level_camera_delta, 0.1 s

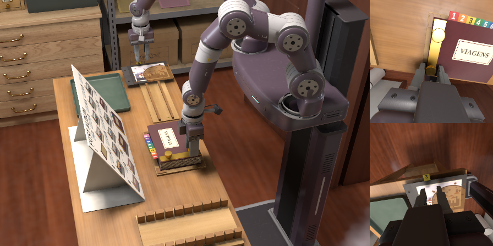R -155 1204 1909, 0 100 -1, 96 0 28, 28. L 42 1197 1345, 1 100 0, -25 0 97, 33. Base. Camera 2129, 1 63 78, 100 -2 0

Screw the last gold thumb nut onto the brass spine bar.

R500500500500500500500 L500500500500447500500 B500500500
